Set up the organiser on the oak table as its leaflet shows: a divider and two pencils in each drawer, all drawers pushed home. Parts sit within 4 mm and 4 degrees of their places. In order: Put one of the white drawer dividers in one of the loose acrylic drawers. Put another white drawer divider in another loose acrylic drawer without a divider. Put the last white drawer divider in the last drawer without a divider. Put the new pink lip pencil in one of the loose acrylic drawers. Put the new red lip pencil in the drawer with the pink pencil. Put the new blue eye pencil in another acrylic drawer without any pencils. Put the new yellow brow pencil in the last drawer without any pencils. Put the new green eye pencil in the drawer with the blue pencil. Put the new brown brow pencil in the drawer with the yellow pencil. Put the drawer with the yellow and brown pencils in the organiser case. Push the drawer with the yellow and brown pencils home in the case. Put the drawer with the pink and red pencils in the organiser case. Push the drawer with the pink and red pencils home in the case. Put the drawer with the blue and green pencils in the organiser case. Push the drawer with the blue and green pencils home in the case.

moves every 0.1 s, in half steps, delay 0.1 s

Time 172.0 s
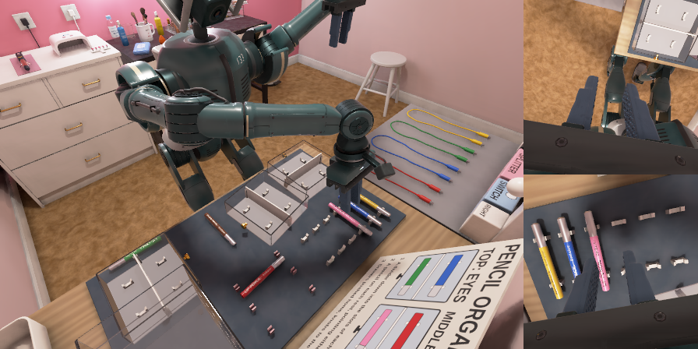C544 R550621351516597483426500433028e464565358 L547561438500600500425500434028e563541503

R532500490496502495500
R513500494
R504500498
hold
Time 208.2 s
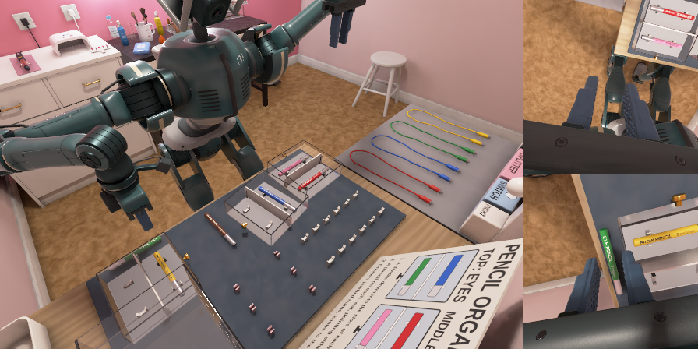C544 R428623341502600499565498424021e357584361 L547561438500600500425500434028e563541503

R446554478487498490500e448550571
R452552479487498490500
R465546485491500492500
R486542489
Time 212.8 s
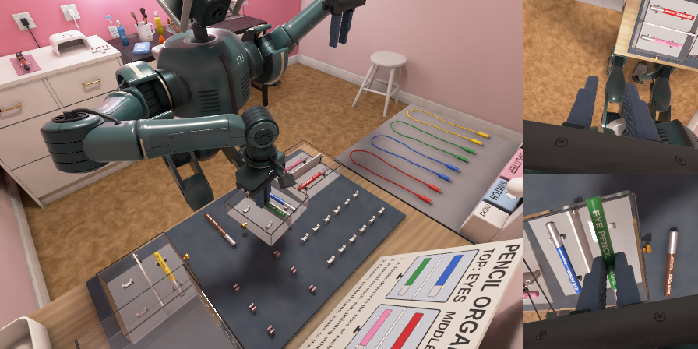C544 R496623355501600500435501424011e422563340 L547561438500600500425500434028e563541503

R485524512
R481540516
R481552516
R486556510e498516496
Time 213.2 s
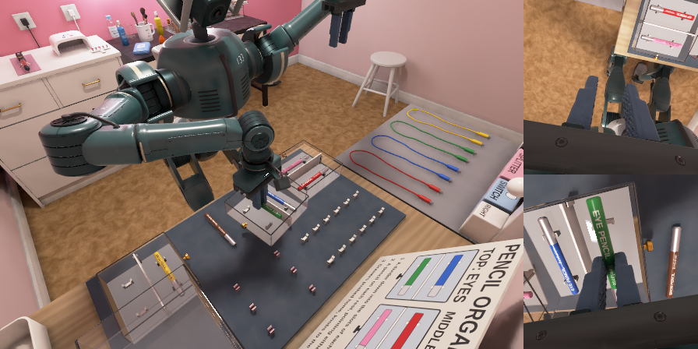C544 R494627357501600500435501424011e421565339 L547561438500600500425500434028e563541503

R495554504
R500542500
R500530500
R500520500
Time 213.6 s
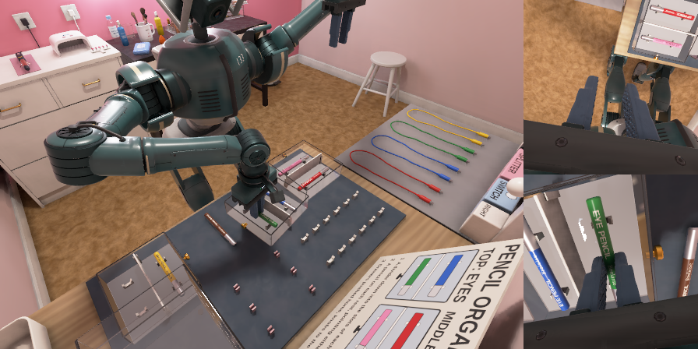C544 R492638359501600500435501424011e421569338 L547561438500600500425500434028e563541503

R500516500
hold
hold
hold
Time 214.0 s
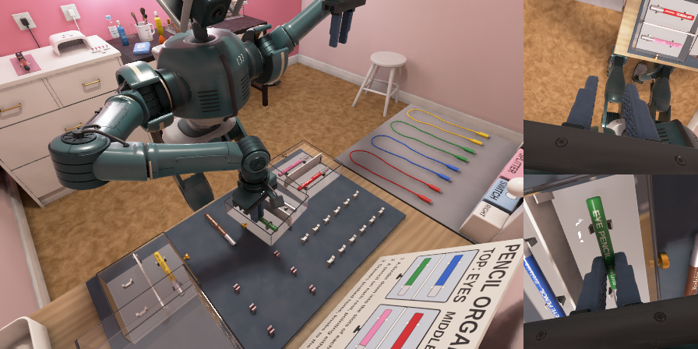C544 R492642359501600500435501424011e421570338 L547561438500600500425500434028e563541503

R500500500500502500517
hold
hold
hold
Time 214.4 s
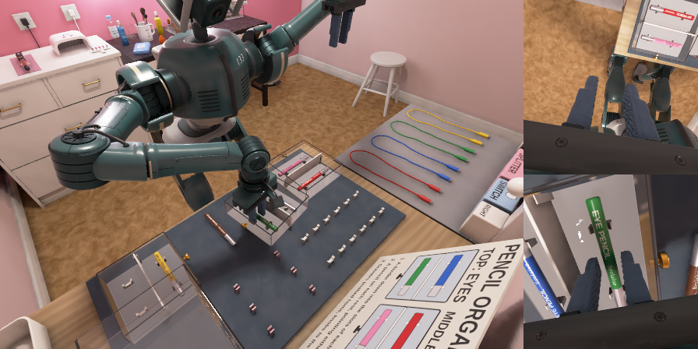C544 R492642359501600500434501425027e421570338 L547561438500600500425500434028e563541503

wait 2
R500490500
R500476500
R500454500498500499500
R501430498495502497500
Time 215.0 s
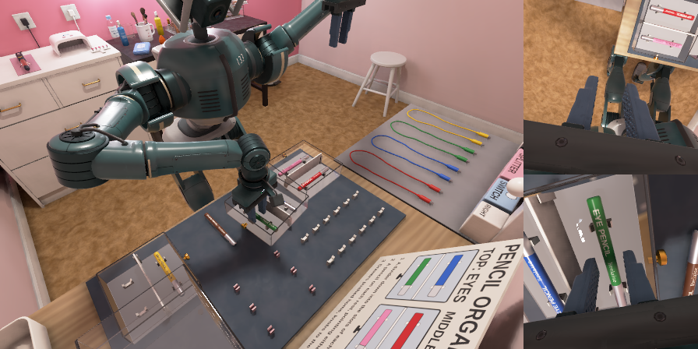C544 R492640359501600500434501425028e421570338 L547561438500600500425500434028e563541503

R493424493493504493500
R478436482489506488500
R457458466487508487500
R435478453485510486500e403500508
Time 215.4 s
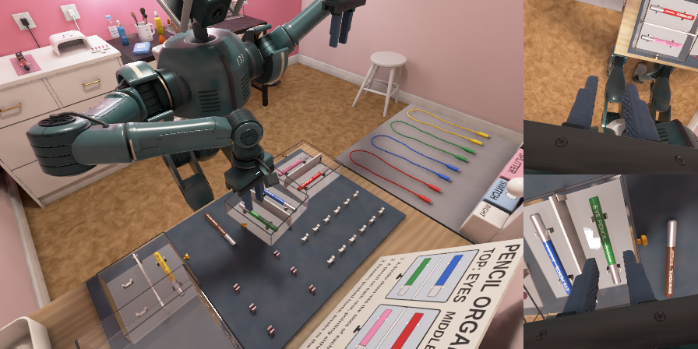C544 R490625357507600494432500427028e415564339 L547561438500600500425500434028e563541503

R429492448485510486500e395510513
R437494454489508488500
R451496465491506492500
R469498478494504494500
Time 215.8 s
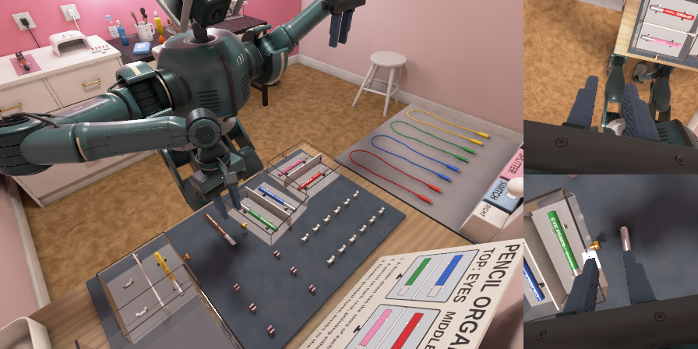C544 R476622347516597483427500431028e394566341 L547561438500600500425500434028e563541503

R484500488497502498500
hold
R498500499
hold
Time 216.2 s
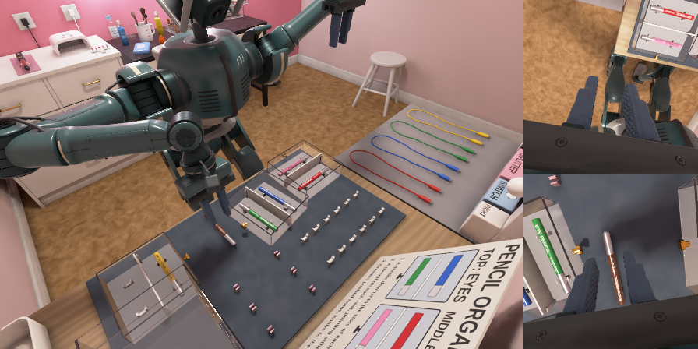C544 R472621343518596480426500433028e388568343 L547561438500600500425500434028e563541503

hold
R497512505
R492526514
R482546524
R479562529
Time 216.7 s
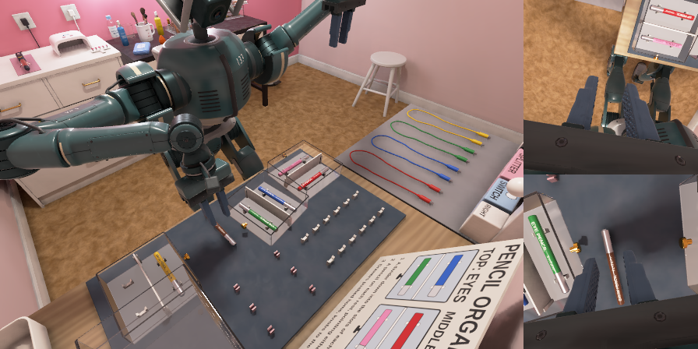C544 R471624345518596480426500433028e387569343 L547561438500600500425500434028e563541503

R484564525
R489558517
R495546508e502512497
R498536503e504502498
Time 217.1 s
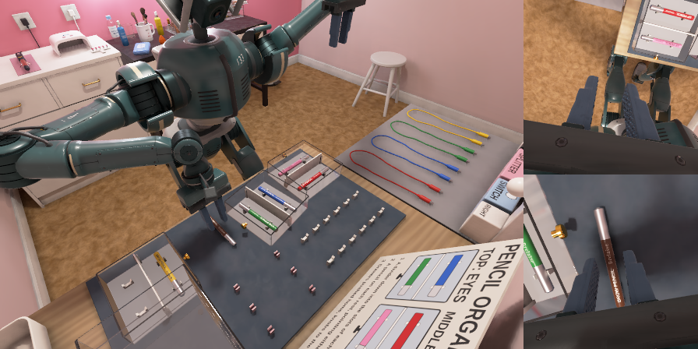C544 R468637350518596480426500433028e386574342 L547561438500600500425500434028e563541503

R500526500e504504498
R500518500
R500510500
hold
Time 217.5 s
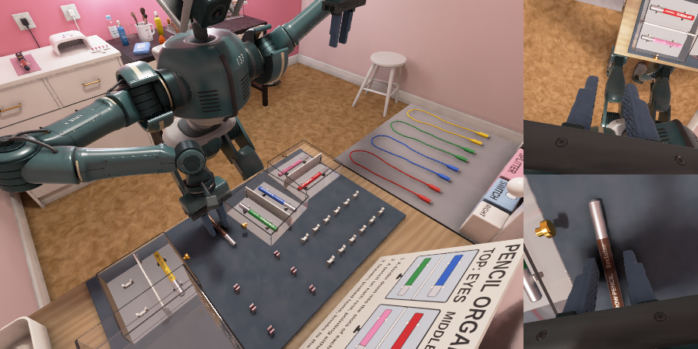C544 R467643350518596480426500433028e386575342 L547561438500600500425500434028e563541503

hold
R500500500
R500500500500500500472
hold
hold
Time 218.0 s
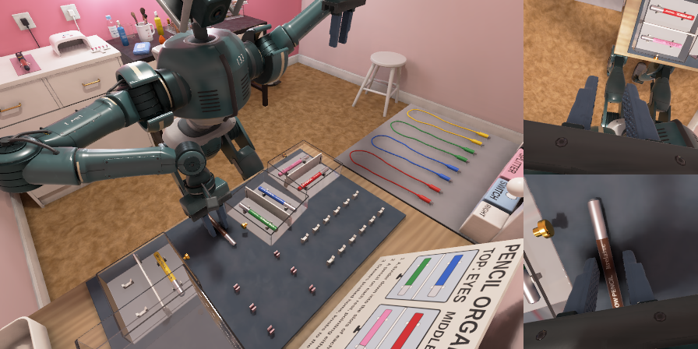C544 R467644350518596480426500433023e386576342 L547561438500600500425500434028e563541503

hold
R500498500
R500484500
R500464500
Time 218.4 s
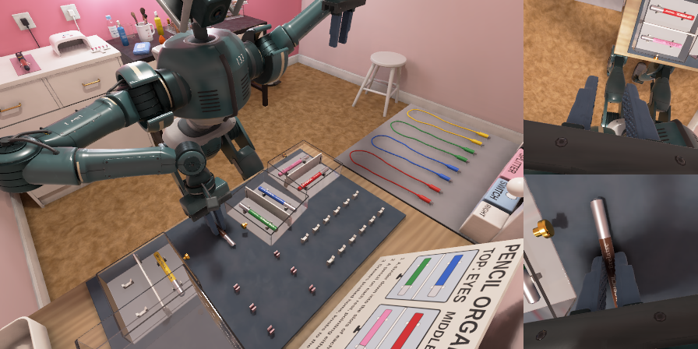C544 R467644350518596480426500433011e386575342 L547561438500600500425500434028e563541503

R498438499
R495420492500502500500
R476428471
R456446446
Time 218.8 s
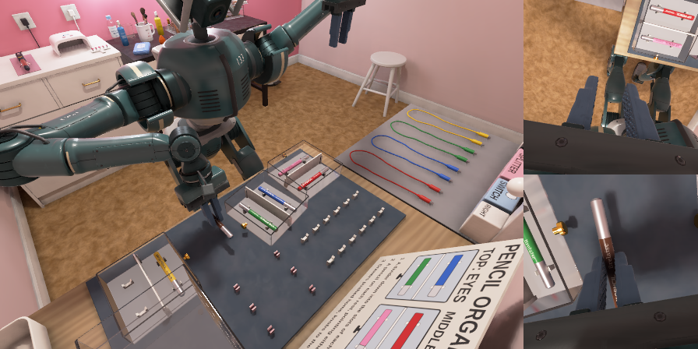C544 R467632349518596480426500433011e384572343 L547561438500600500425500434028e563541503

R438470429
R430488419
R428496415
R428496415
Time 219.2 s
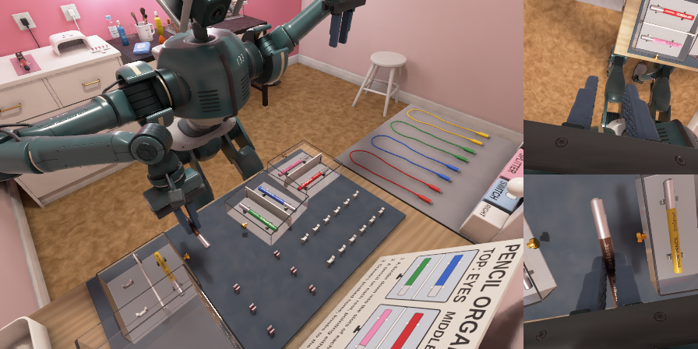C544 R455624335518596480425500433011e370577350 L547561438500600500425500434028e563541503

R428496415
R428494415
R433496418498502499500
R441496428
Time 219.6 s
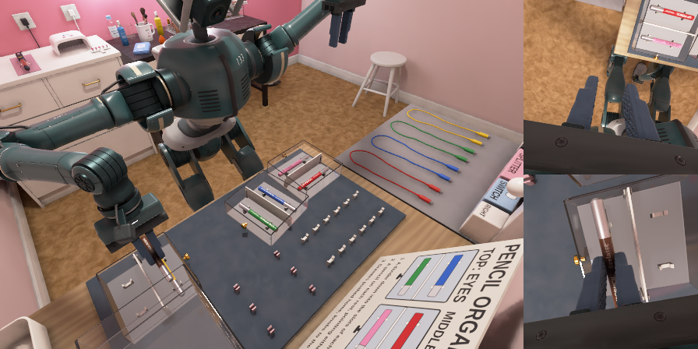C544 R439623317518596480425500433011e361582357 L547561438500600500425500434028e563541503

R457496447
R472498469
R488500485
R496500495
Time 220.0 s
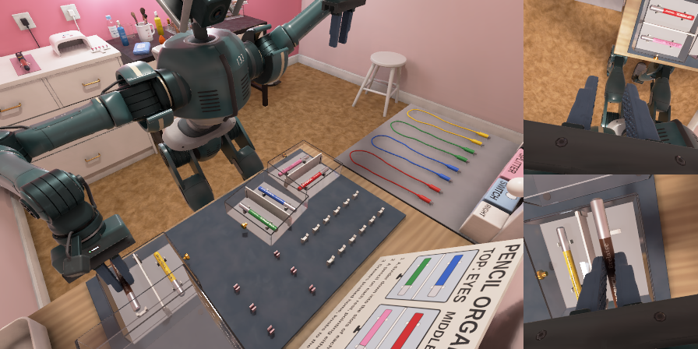C544 R429622305518596480425501434011e359584359 L547561438500600500425500434028e563541503

hold
hold
R496518507
R491538511
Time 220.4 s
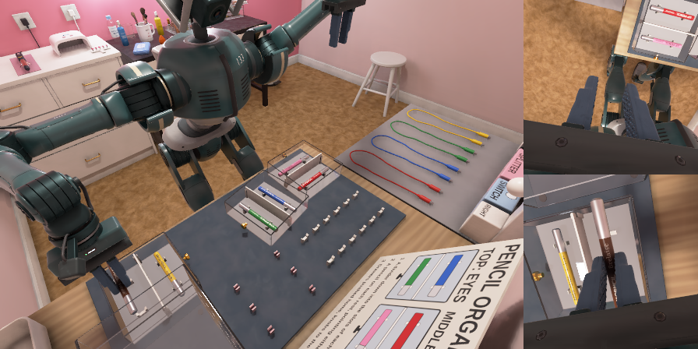C544 R429622305518596480425500434011e359584359 L547561438500600500425500434028e563541503

R491558511
R495566508
R498560503
R499546502
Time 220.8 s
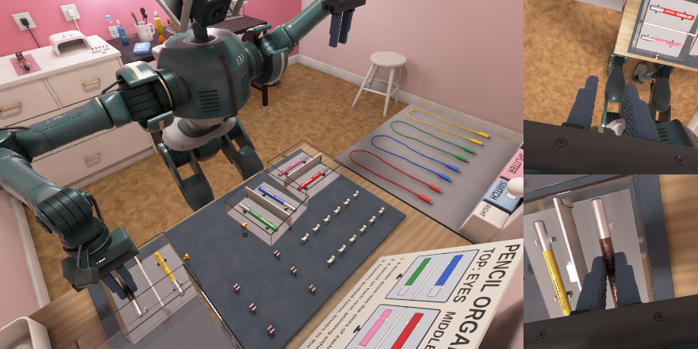C544 R427635307518596480425500434011e356586362 L547561438500600500425500434028e563541503

R500532500
R500522500
R500512500
hold
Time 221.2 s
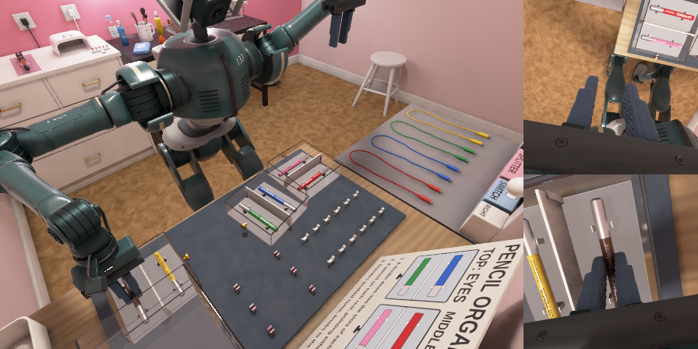C544 R427641307518596480425500434011e356586362 L547561438500600500425500434028e563541503

hold
R500500500501500503517
hold
R501500498500500500500
hold
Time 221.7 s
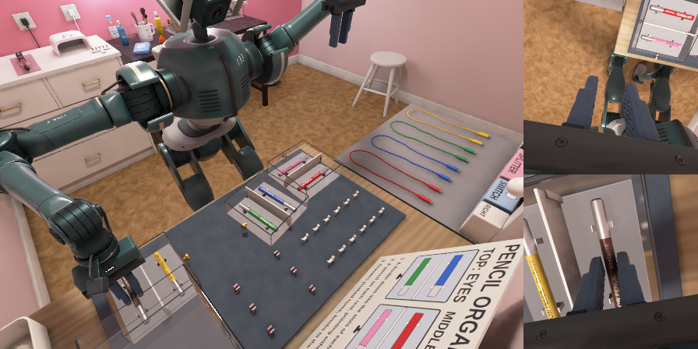C544 R427642307517596480425499434020e356586362 L547561438500600500425500434028e563541503

hold
hold
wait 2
R500490500
R500474500
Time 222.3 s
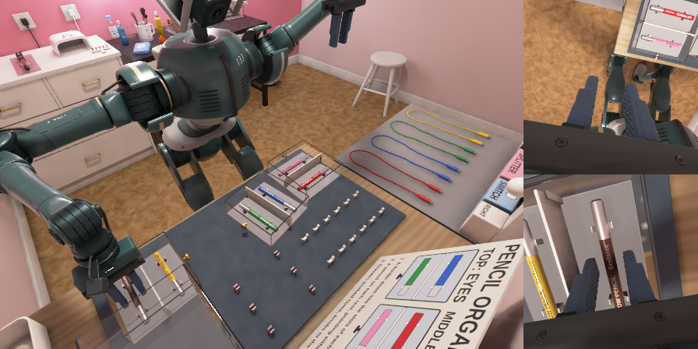C544 R427641307517596480425500434028e356586362 L547561438500600500425500434028e563541503

R500462500500498500500
R499460502500494500500
R500460500499480502500
R502466501497460505500
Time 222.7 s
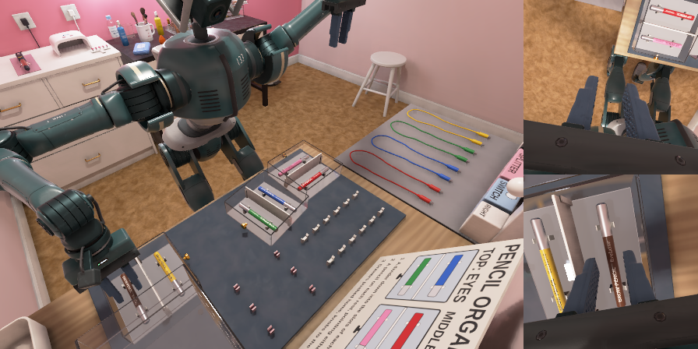C544 R427634307518596480427499431028e356586362 L547561438500600500425500434028e563541503

R502468501497444508500
R502470501496436510500
R503474502496432510500
R507476504495432508500
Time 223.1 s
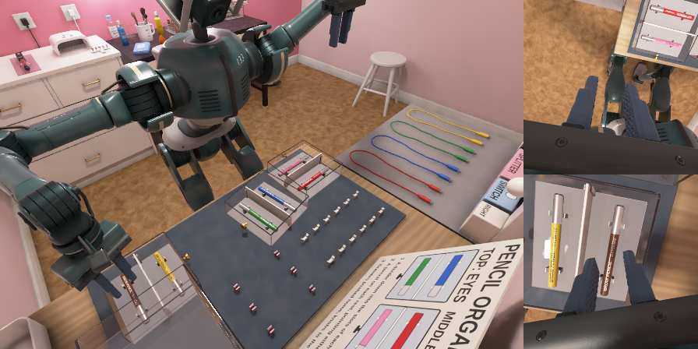C544 R427627307520597486462494408028e357585361 L547561438500600500425500434028e563541503

R510476504497432508500
R511476502496432510500
R512478503496432510500
R516480505496432510500
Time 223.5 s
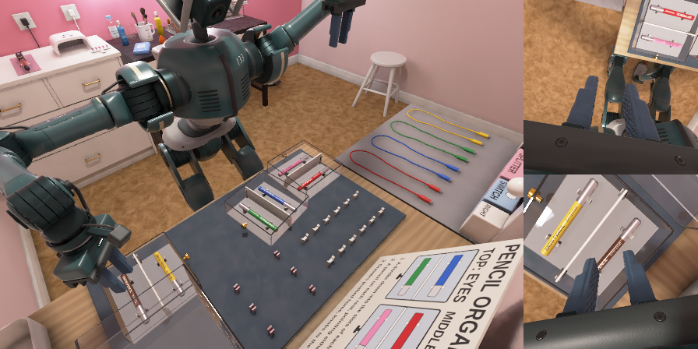C544 R429622308518598492512490401028e360583358 L547561438500600500425500434028e563541503

R517480503496432510500
R517480503496432507500
R518482504497432508500e525484483
R518482504496432510500e525478483
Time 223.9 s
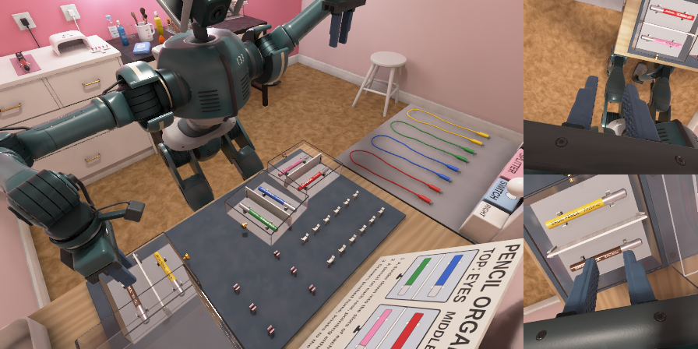C544 R433617309515599498559490420028e365581354 L547561438500600500425500434028e563541503

R520480503495432508500
R517480503496432510500
R518482502496432510500
R518480502496432510500
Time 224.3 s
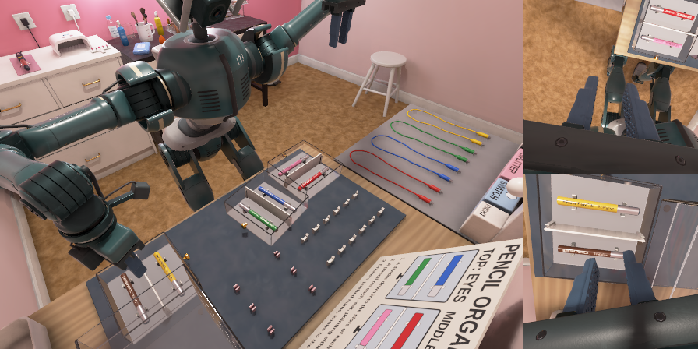C544 R437613310508600501591493460028e371577350 L547561438500600500425500434028e563541503

R516482501497438508500
R513484501499446506500
R511490502497460505500
R507494500498474503500
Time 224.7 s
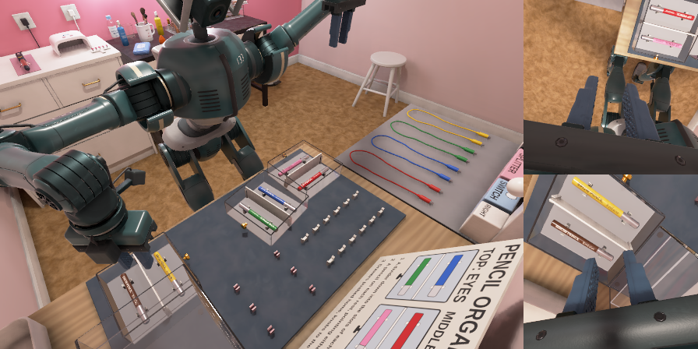C544 R440609310502600501600498502028e376575347 L547561438500600500425500434028e563541503

R504496500499486502500
hold
hold
hold
R502502501501508498500
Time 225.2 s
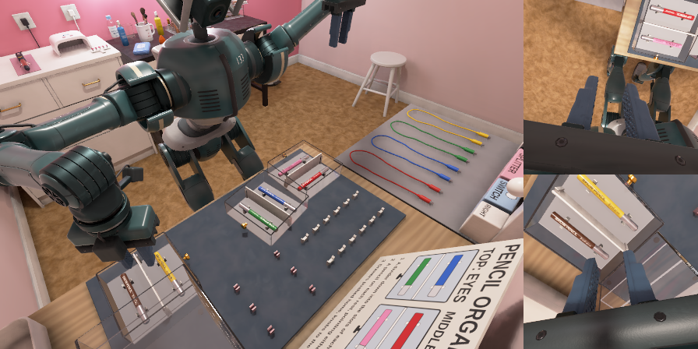C544 R441609310501600500599499511028e378574346 L547561438500600500425500434028e563541503

R502504504502520497500
R505508508503538495500
R510510511504552490500
R511510512505560489500e486504508
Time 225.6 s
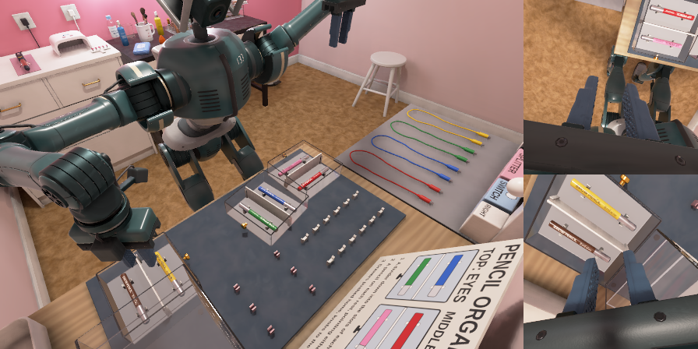C544 R441610311503600501600497496028e377575346 L547561438500600500425500434028e563541503

R510510514505564489500e481500512
R511512512505566489500
R511512512505566489500
R511512512506568487500
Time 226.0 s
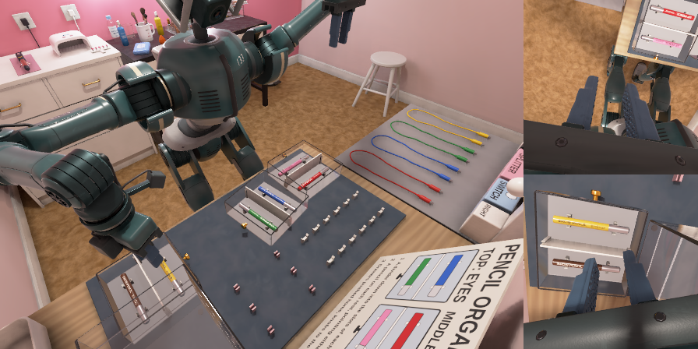C544 R444612314512599501587490451028e373576348 L547561438500600500425500434028e563541503

R511512512506568487500
R510512511505566489500
R510510511505566489500
R510512511505566489500
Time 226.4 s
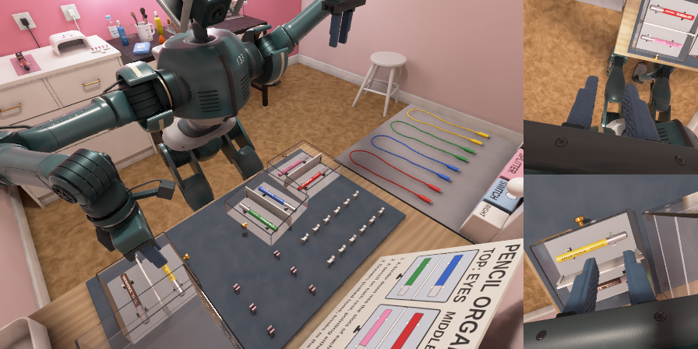C544 R446615316520598497552486416028e370578350 L547561438500600500425500434028e563541503

R510512511505566489500
R510512511506566487500
R508510510506566487500
R508510510506566490500
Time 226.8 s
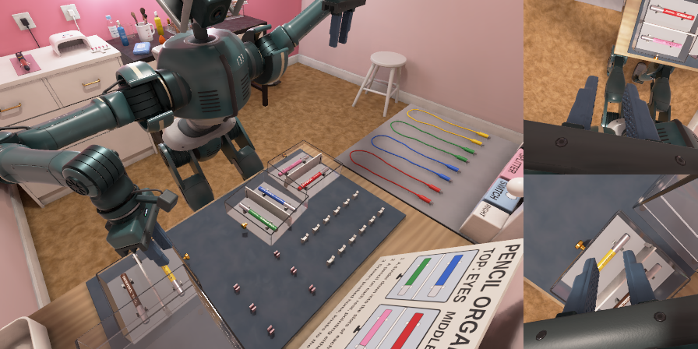C544 R448617318525596489504488401028e367580352 L547561438500600500425500434028e563541503

R508512510506568490500
R509512508505566489500
R506510509505564489500
R505510508504558490500
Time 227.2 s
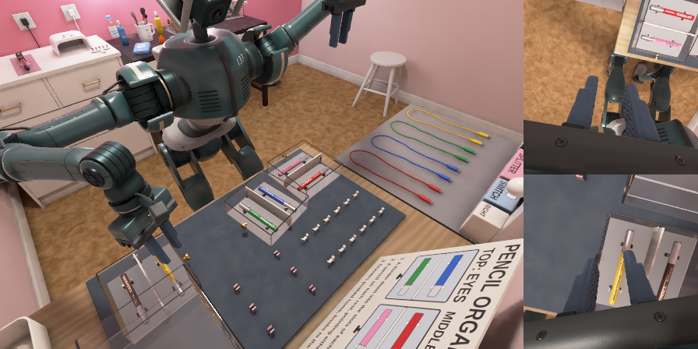C544 R450619320526595480456493410028e365581353 L547561438500600500425500434028e563541503

R505508508504548490500
R504506505503532495500e500494500
R501504503502520497500
hold
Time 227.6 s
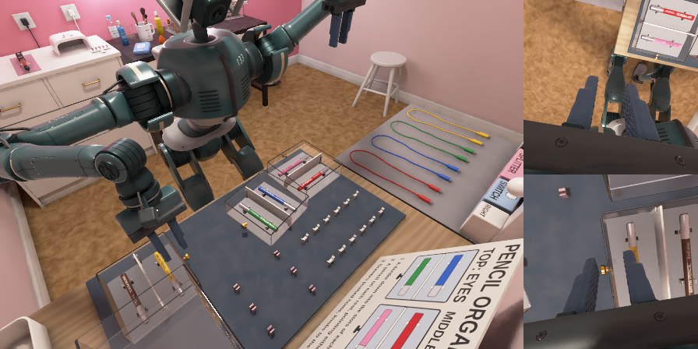C544 R451621322523594474428499431028e366581353 L547561438500600500425500434028e563541503

hold
R502500501500500500500
hold
R500500500
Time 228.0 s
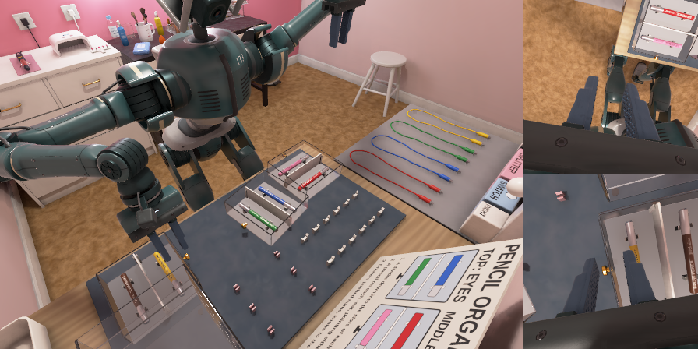C544 R451621322523594473425500434028e366581353 L547561438500600500425500434028e563541503

R499502502
R494508510
R486514522
R477526537
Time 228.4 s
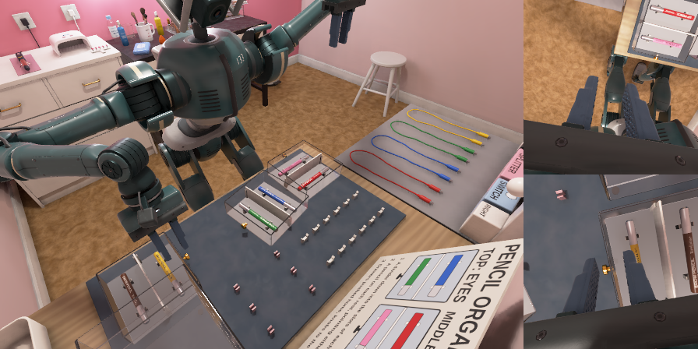C544 R451622323523594473425500434028e365581353 L547561438500600500425500434028e563541503

R472538544
R480550532
R490554513
R498546503
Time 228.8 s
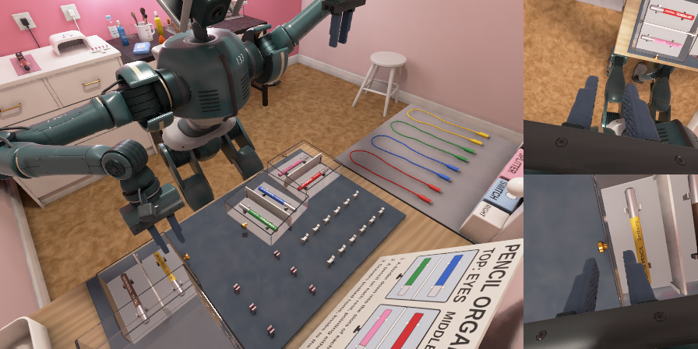C544 R446630330523593473425500434028e359584358 L547561438500600500425500434028e563541503

R499536502
R500526500
R500520500
R500510500
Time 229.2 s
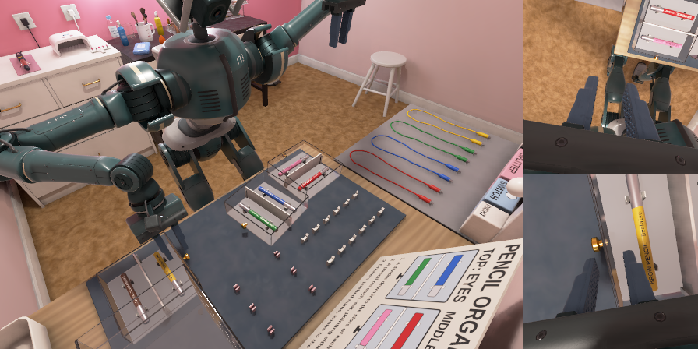C544 R446638331523594473425500434028e359585359 L547561438500600500425500434028e563541503

R500504500
hold
hold
R500500500500500500472
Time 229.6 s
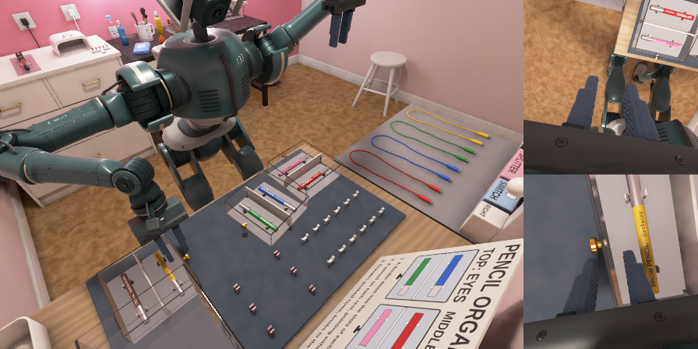C544 R446640331523594473425500434028e359585359 L547561438500600500425500434028e563541503

hold
hold
hold
hold
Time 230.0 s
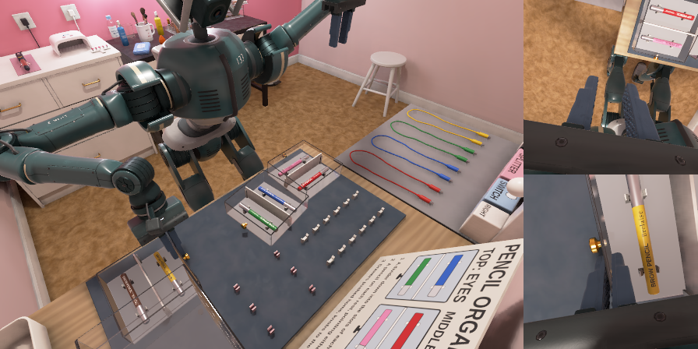C544 R446640331523594473425500434003e359585359 L547561438500600500425500434028e563541503

hold
R500496500
R500480500
R500458500
R497434501
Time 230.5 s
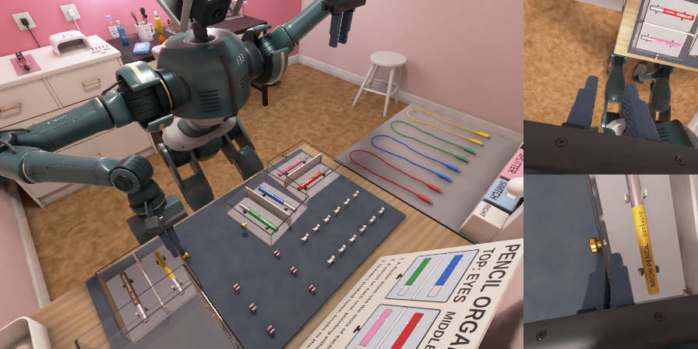C544 R446637331523594474425500434003e359585359 L547561438500600500425500434028e563541503

R495418504
R489432510499496502500
R484456514499490502500
R478478512499482502500
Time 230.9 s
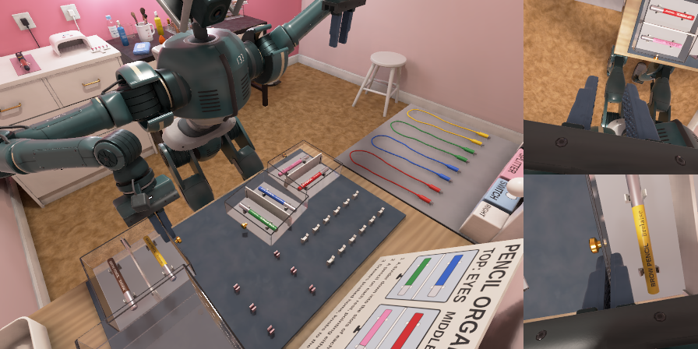C544 R444623332524594474426500433003e358584360 L547561438500600500425500434028e563541503

R478490510498476499500
R478496510500474500500
R479498508500474500500e481518526
R478498505500474500500e481522526
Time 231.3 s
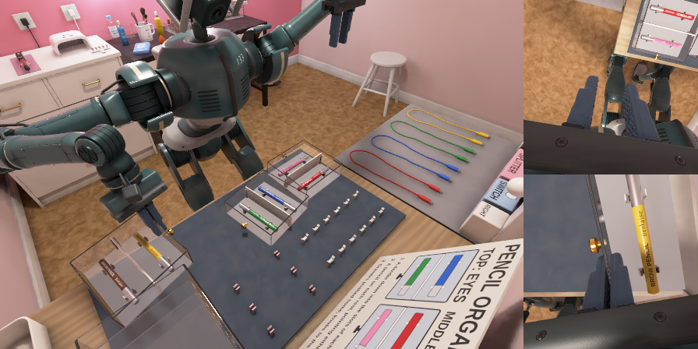C544 R439621335528594479439501421003e354586365 L547561438500600500425500434028e563541503

R476498504500474500500
R478498505497474501500
R478498505499474502500
R477496502500474500500
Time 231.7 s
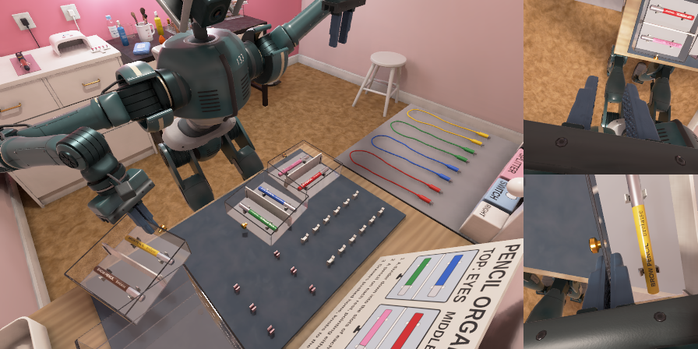C544 R434621336532594485456501410003e350590370 L547561438500600500425500434028e563541503

R476498501500474500500
R477498500500474500500
R477498500500474500500
R479498499500474500500
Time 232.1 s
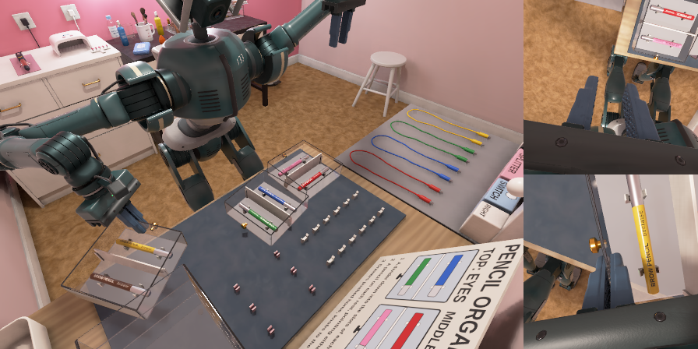C544 R429621336534594493475502403003e348591374 L547561438500600500425500434028e563541503

R478498498500472500500
R478498498498472499500
R478498498498474499500
R477498495499474502500e499508502
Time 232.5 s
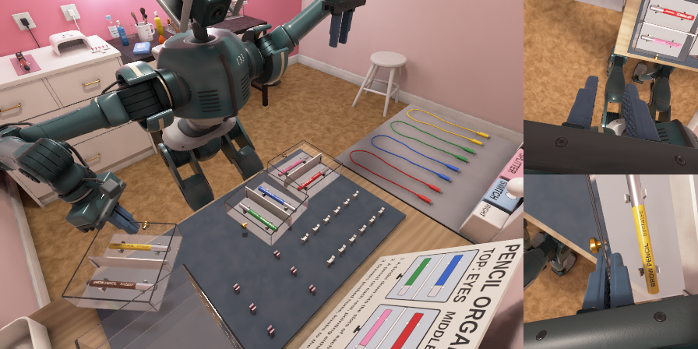C544 R425621336535594501496502400003e347592376 L547561438500600500425500434028e563541503

R478498493500474500500
R478498493500474500500
R478498493500474500500
R479496492500474500500
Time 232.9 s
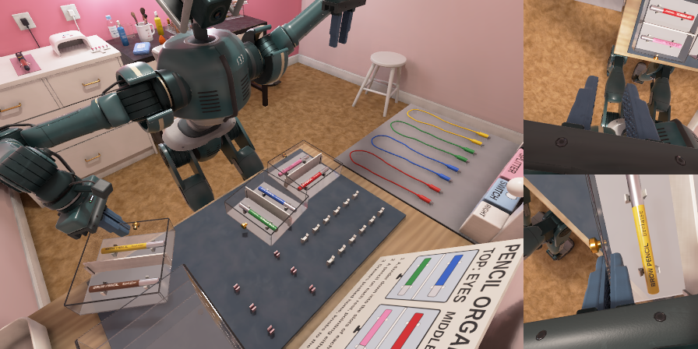C544 R420620334534594508515503401003e347593376 L547561438500600500425500434028e563541503

R480496490500474500500
R481498488500474500500
R483498489500474500500
R482498491500474500500
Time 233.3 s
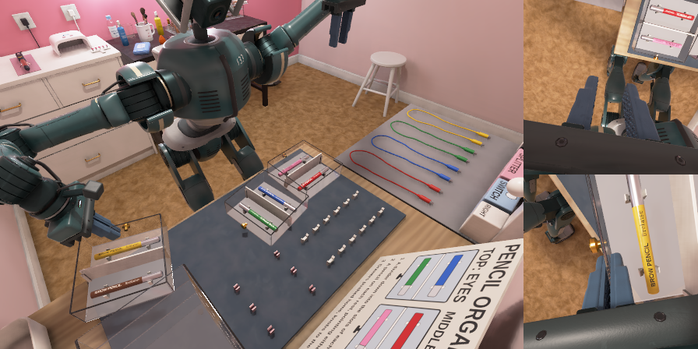C544 R415620332531594516535504406003e347592374 L547561438500600500425500434028e563541503

R481498488499474502500
R482500487499472502500
R483502485500472500500
R486508484500474500500
